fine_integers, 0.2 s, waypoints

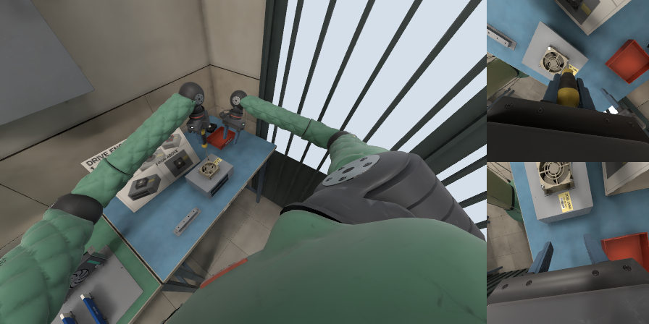R 684 -402 163, -12 41 -91, 96 28 0, 60. L 678 -251 256, 0 1 -100, 63 -78 -1, 29. Base. Head -38 50. Camera 125 -54 763, 50 -39 -77, -62 -79 0
68364,-40154,16332,-16581,-22181,-3720,5972,67829,-25131,25620,-29505,-10467,-2,2881,0,0,0,-6641,8716

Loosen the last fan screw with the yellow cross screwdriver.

68367,-40177,16317,-16580,-22179,-3723,5972,67708,-25206,25351,-29648,-10511,80,0,0,-7,-4,-6637,8716
